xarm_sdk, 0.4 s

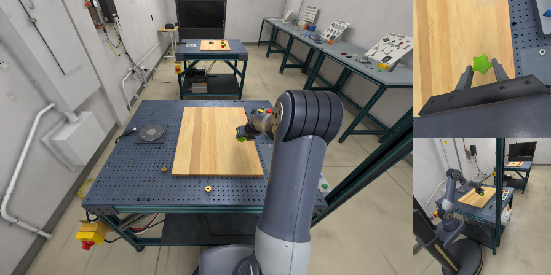R 651 -39 119, 54 10 -84, 16 -99 -1, 46. Base. Head 0 43. Camera 24 153 691, 73 0 -68, 0 -100 0
arm.set_servo_cartesian([650.5, -38.8, 118.8, -179.2, -33.2, 8.7])
arm.set_gripper_position(352)
base.move(0.0, 0.0, 0.0)
head.move(0.1, 42.9)

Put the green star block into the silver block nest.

arm.set_servo_cartesian([699.4, -126.7, 118.0, -179.4, -33.0, 1.0])
arm.set_gripper_position(276)
base.move(-0.1, 0.0, 0.0)
